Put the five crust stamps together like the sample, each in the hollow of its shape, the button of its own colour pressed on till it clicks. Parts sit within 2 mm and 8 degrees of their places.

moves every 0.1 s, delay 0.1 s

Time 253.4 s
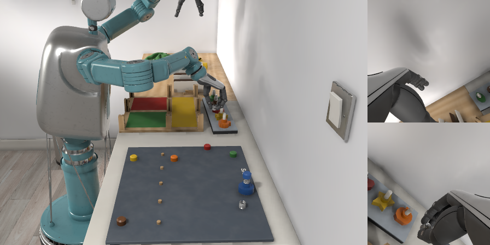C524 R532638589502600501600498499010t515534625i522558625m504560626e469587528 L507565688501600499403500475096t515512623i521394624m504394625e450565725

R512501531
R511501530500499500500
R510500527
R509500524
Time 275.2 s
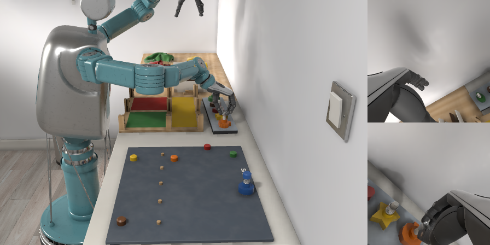C524 R542648594508600500600492502011t515533624i521560626m504557625e474594532 L508565688500600499403500475096t515512623i521394624m504394625e450564725

R500506501
R500506501
R500506500
R500505499
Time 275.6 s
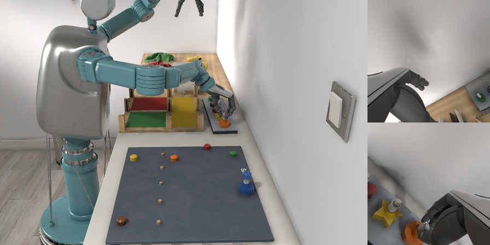C524 R542651595508600500600492502011t515533624i521560626m504557625e475595533 L508565688500600499403500475096t515512623i521394624m504394625e450564725

R499504499
R499503499
hold
hold
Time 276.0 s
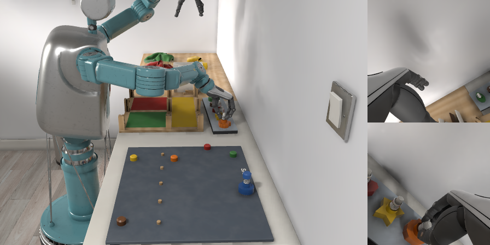C524 R542652595508600500600492502011t515533624i521560626m504557625e474595533 L508565688500600499403500475096t515512623i521394624m504394625e450564725

hold
Rt501503500i500498499m500499500
Rt500499500i500499500m500499500
Ri500501500m500501500
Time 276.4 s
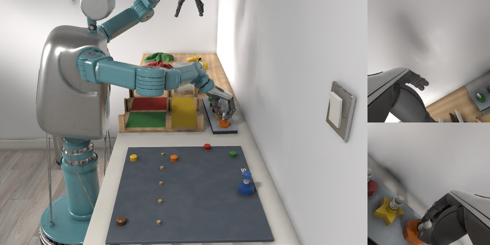C524 R542652595508600500600492502012t515532624i521561626m504557625e474595533 L508565688500600499403500475096t515512623i521394624m504394625e450564725

Rt500498500i500502500m500502500
Rt500498500i500503500m500503500
Rt500497500i500503500m500503500
Rt500492500i500508500m500511500
Rt500487500i500512500m500514500
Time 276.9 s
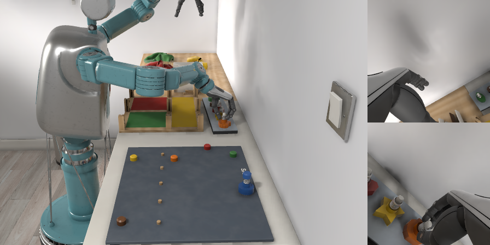C524 R542652594508600500600492502021t515528624i521565626m504562625e474595533 L508565688500600499403500475096t515512623i521394624m504394625e450564725

Rt500490500m500513500
hold
hold
hold
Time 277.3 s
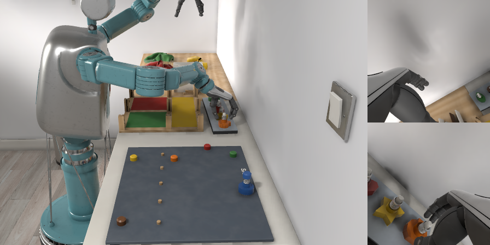C524 R542652595508600500600492502042t515518624i521575626m504575625e474595533 L508565688500600499403500475096t515512623i521394624m504394625e450564725

Rt501500500
hold
R500499500
R500497501
R500492501e500493500
R500487500
R500483499
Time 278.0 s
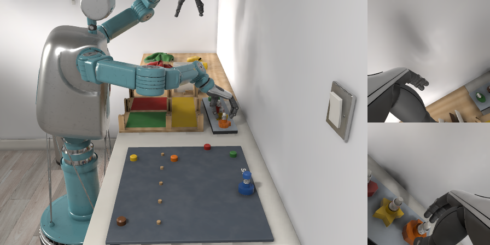C524 R542650595508600500600492502042t515518624i521575626m504575625e474593533 L508565688500600499403500475096t515512623i521394624m504394625e451565725

R500481499
R500483500
R500490500
R501495500
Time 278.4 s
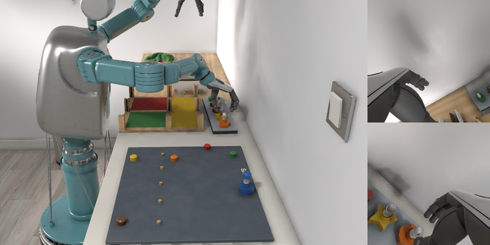C524 R542643594508600500600492502042t515518624i521575626m504575625e474591532 L508565688500600499403500475096t515512623i521394624m504394625e450565725

hold
hold
hold
R500499498
R500497495
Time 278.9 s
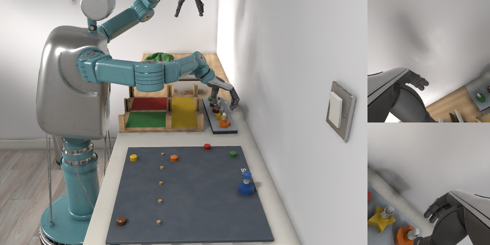C524 R542642594508600500600492502042t515518624i521575626m504575625e474591532 L508565688500600499403500475096t515512623i521394624m504394625e451565725

R501495489
R501493484
R501493476500501501500
R501494470
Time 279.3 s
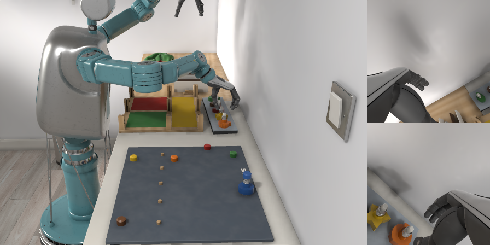C524 R542640589508600500600492502042t515518624i521575626m504575625e470591529 L508565688500600499403500475096t515512623i521394624m504394625e451565725

R502496462501502501500
R502497456501503501500
R502499454500503502500e478501483
R501500455500502502500
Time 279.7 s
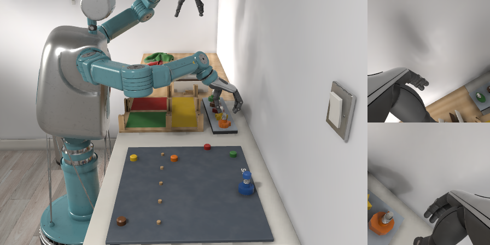C524 R543638573506600500600494499042t515518624i521575626m504575625e462592521 L508565688500600499403500475096t515512623i521394624m504394625e450564725

R501500456500502502500
R501502457500503502500
R503502462
R503503466500502501500
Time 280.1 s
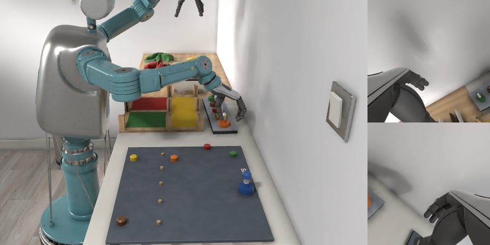C524 R543639555503600500600497495042t515518624i521575626m504575625e454594516 L508565688500600499403500475096t515512623i521394624m504394625e450564725

R502507471
R501512474
R501515477500501500500
R500517480
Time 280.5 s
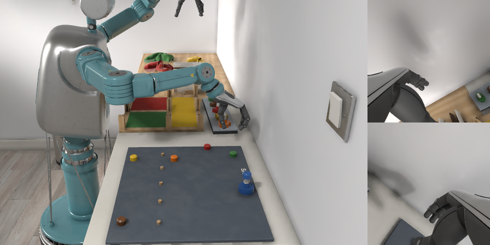C524 R544642543503600501600497494042t515518624i521575626m504575625e451595515 L508565688500600499403500475096t515512623i521394624m504394625e450564725

R501517483
R502516486
R501515489
R500515492
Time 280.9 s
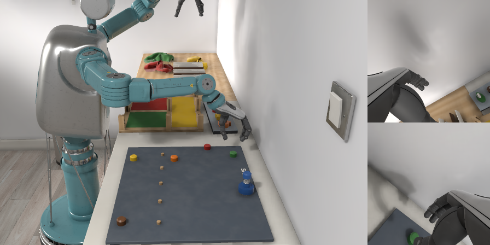C524 R545649536503600501600498493042t515518624i521575626m504575625e450597514 L508565688500600499403500475096t515512623i521394624m504394625e450564725

R500513495
R501511498
R501509500
R500507500
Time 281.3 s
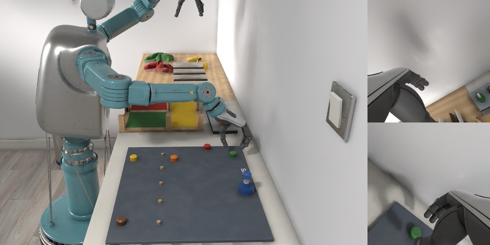C524 R545654535503600501600497493042t515518624i521575626m504575625e450597514 L508565688500600499403500475096t515512623i521394624m504394625e450564725

R500505500
R500503501
R500501501
hold
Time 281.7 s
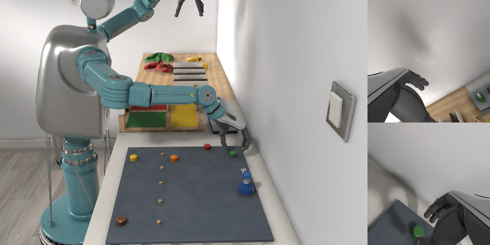C524 R545656535503600501600497493042t515518624i521575626m504575625e450597514 L508565688500600499403500475096t515512623i521394624m504394625e450564725

hold
R500501500
R500503500
R500507500
R499509500
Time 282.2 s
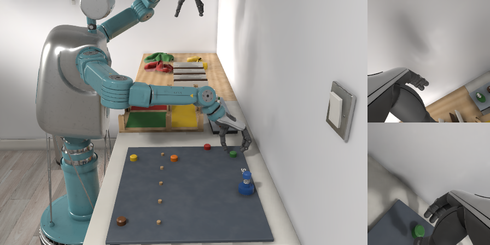C524 R545657535503600501600497493042t515518624i521575626m504575625e450598514 L508565688500600499403500475096t515512623i521394624m504394625e450564725

R499510500
R499510500
R500507500
R500504501
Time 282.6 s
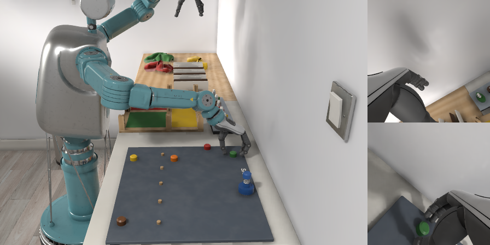C524 R544661535503600501600497493042t515518624i521575626m504575625e451598514 L508565688500600499403500475096t515512623i521394624m504394625e450564725

R500502501
hold
hold
Rt500505500i500494500m501495500
hold
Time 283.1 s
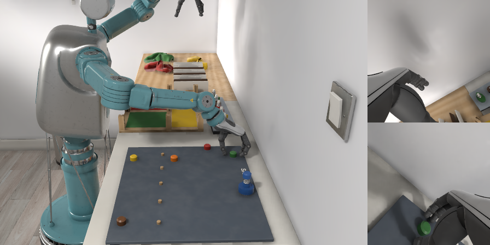C524 R544661535503600501600498493041t515519624i521574626m504574625e451598514 L508565688500600499403500475096t515512623i521394624m504394625e450564725

Ri500494500m500495500
Rt500504500i500494500m500495500
Rt500504500i500494500m500495500
Rt500504500i500494500m500495500
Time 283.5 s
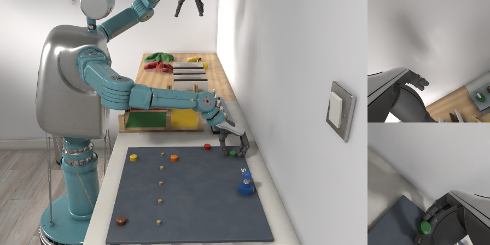C524 R544661535502600501600498493029t515523624i521566626m504568625e451598514 L507565688500600499403500475096t515512623i521394624m504394625e450564725

Rt500505500i500493500m500495500
Rt500505500i500493500m500495500
Rt500505500i500493500m500495500
Rt500501500i500498499m500495500
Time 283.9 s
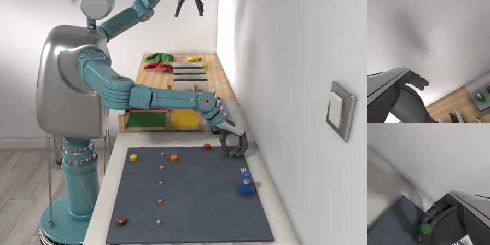C524 R544661535503600501600498493020t515526625i521560627m504562626e451598514 L507565688501600499403500475096t515512623i521394624m504394625e450564725

Rm500494500
Rt501507498i499493498m500499499
Rt501515497i499488497m500497498
Rt502522494i499484495m500495497
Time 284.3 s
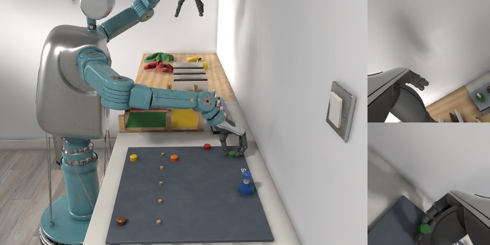C524 R544661535503600501600497493018t515526625i521558626m504560626e451598515 L508565688500600499403500475096t515512623i521394624m504394625e450564725

Rt502523493m500494497
Rt502523493i499484494m500493497
R500501499
R500500499i498485494m501493497
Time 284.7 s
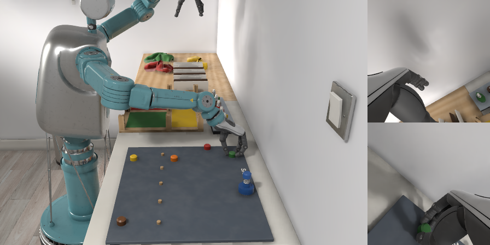C524 R544661535503600501600497493016t514527624i522557626m503560625e451598514 L508565688500600499403500475096t515512623i521394624m504394625e450564725

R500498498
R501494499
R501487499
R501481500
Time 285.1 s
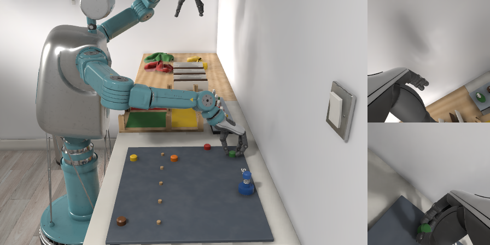C524 R544659534503600501600497493016t514527624i521557626m504560625e450598514 L508565688500600499403500475096t515512623i521394624m504394625e450564725

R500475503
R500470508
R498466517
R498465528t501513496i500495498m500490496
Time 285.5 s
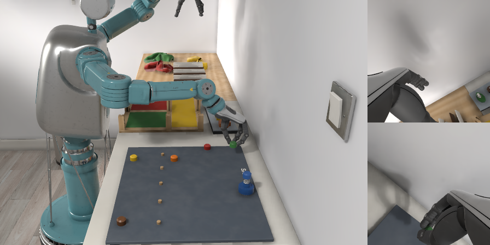C524 R544647538503600501600497493000t515539622i520548623m504555623e450596514 L508565688500600499403500475096t515512623i521394624m504394625e450564725

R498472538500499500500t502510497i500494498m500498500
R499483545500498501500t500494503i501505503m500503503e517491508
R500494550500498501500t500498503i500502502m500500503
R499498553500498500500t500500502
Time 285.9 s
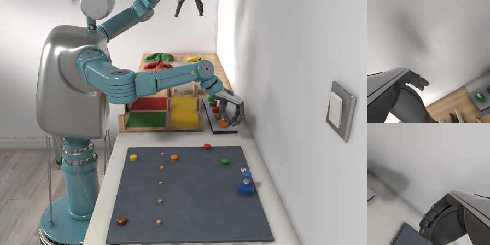C524 R544639556502600501600498495002t515537624i521551625m504555625e456593517 L508565688500600499403500475096t515512623i521394624m504394625e451565725

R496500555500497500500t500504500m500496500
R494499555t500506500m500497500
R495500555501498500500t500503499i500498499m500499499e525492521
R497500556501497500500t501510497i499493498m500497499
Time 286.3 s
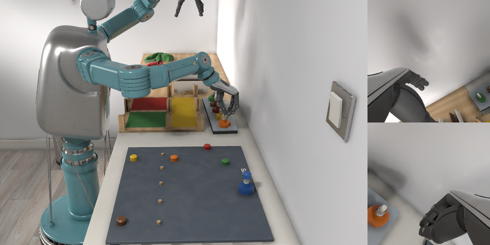C524 R542639579502600501600498498000t515540625i521551625m504551625e466591525 L508565688500600499403500475096t515512623i521394624m504394625e450564725

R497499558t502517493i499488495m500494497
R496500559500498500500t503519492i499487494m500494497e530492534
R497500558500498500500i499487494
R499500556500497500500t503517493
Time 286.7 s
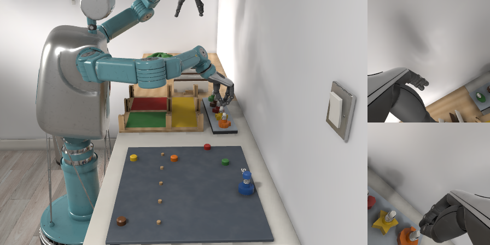C524 R541639603502600501600497502000t514543623i523549625m504548624e478588538 L508565688500600499403500475096t515512623i521394624m504394625e451565725

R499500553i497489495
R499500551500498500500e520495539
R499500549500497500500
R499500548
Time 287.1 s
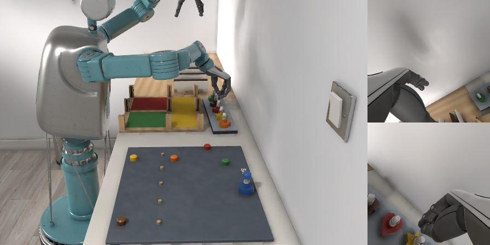C524 R540639624502600501600498505000t514544623i524548625m504549624e487586555 L508565688500600499403500475096t515512623i521394624m504394625e451565725

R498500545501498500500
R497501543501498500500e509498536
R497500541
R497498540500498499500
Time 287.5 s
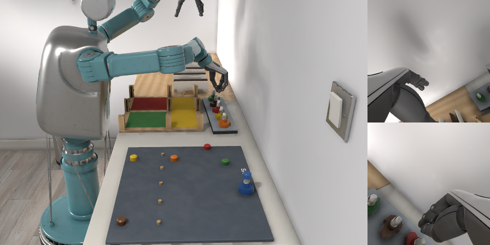C524 R539639643502600501600498508000t514544623i524548625m504549624e491586571 L508565688500600499403500475096t515512623i521394624m504394625e451565725

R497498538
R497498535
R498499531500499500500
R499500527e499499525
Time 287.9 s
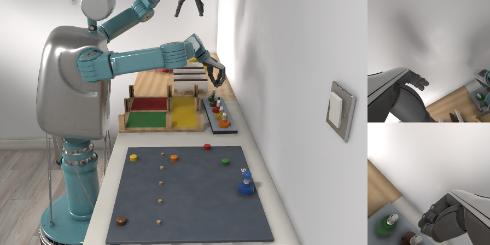C524 R538638657502600501600498509000t514544623i524548625m504549624e492586584 L508565688500600499403500475096t515512623i521394624m504394625e451565725

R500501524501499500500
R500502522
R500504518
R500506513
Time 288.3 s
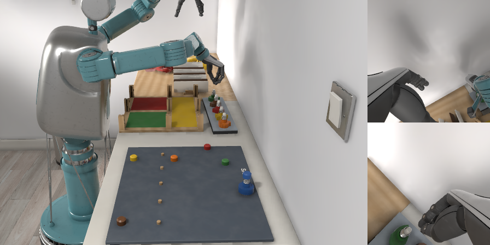C524 R538639667502600502599498510000t514544623i524548625m504549624e491587593 L508565688500600499403500475096t515512623i521394624m504394625e451565725

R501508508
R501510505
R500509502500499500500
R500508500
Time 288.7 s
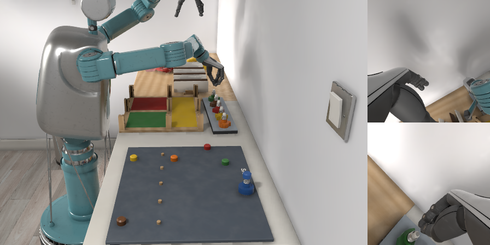C524 R538643669502600502599498511000t514544623i524548625m504549624e491589596 L508565688500600499403500475096t515512623i521394624m504394625e451565725

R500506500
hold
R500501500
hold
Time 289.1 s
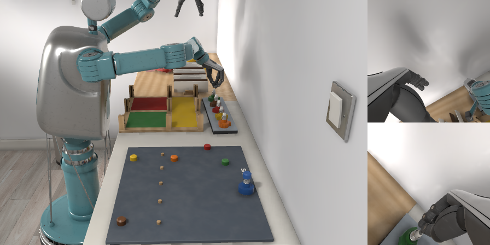C524 R538644669502600502599498511000t514544623i524548625m504549624e491590596 L508565688500600499403500475096t515512623i521394624m504394625e451565725

hold
R500499498t503512495i496493497m501499499
R500496495t502497499i498504500m500509501
R500492489500501500500t501479502i499519501m500520502
R500489482t501478502i500523500m500523501e501490483
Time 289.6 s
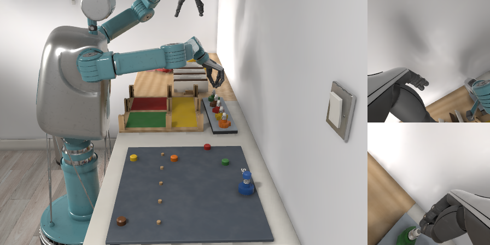C524 R538643667502600502599498511000t515540623i522554625m504557625e492590593 L508565688500600499403500475096t515512623i521394624m504394625e451565725

R500488474500501500500t500478501i499520500
R500489466500501500500t500488500i499512500m500510500
R500493457500502500500m500504500
R501497450e497496454
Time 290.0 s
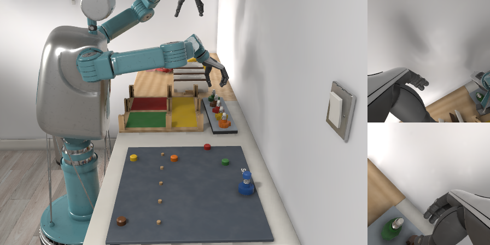C524 R538638653503600502600497509041t515519624i521574625m504575625e492586580 L508565688501600499403500475096t515512623i521394624m504394625e451565725

R501500447499502500500
R500501446
R499501445500502501500
R498500444500502501500e484500452
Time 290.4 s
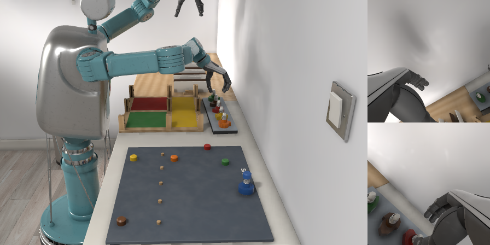C524 R538638631503600502600497506042t515518624i521575626m504575625e488587559 L508565688501600499403500475096t515512623i521394624m504394625e450565725

R498498443500502501500
R498498443499502501500
R498498442499503500500
R498499442e471503459
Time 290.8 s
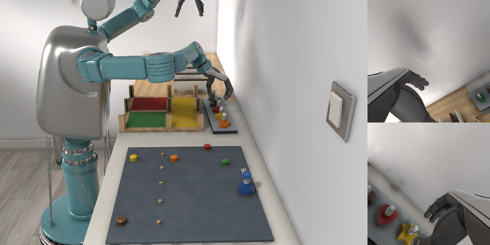C524 R537638607503600501600497503042t515518624i521575626m504575625e479588540 L508565688500600499403500475096t515512623i521394624m504394625e451565725

R498499443500502500500
R499500444500502501500
R500502444500502501500
R501501443500502500500
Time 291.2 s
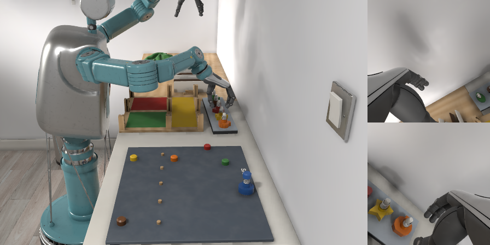C524 R537638583502600502600498501042t515518624i521575626m504575625e466591525 L508565688501600499403500475096t515512623i521394624m504394625e450564725

R499502444500502500500
R497502445499502500500
R498502447499502500500
R500500450500502500500
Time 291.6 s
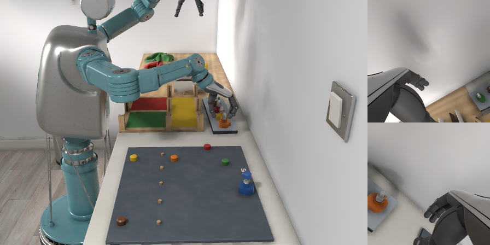C524 R536638560503600501600497498042t515518624i521575626m504575625e452594515 L508565688500600499403500475096t515512623i521394624m504394625e450564725

R500500454500502500500
R499501457500502500500
R498502459500502500500
R499502461
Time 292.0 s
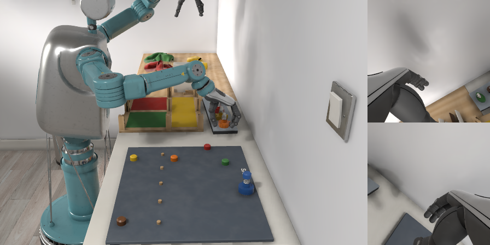C524 R536639542502600501600498495042t515518624i521575626m504575625e444596511 L508565688500600499403500475096t515512623i521394624m504394625e450564725

R499504466500501500500
R499508470
R500513474499501500500
R500517478
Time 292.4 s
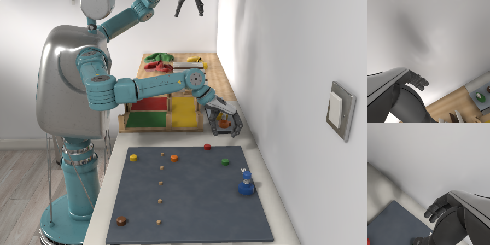C524 R536642529502600501600498494042t515518624i521575626m504575625e440597510 L508565688500600499403500475096t515512623i521394624m504394625e450564725

R500519482
R500518484
R500516489
R500516493
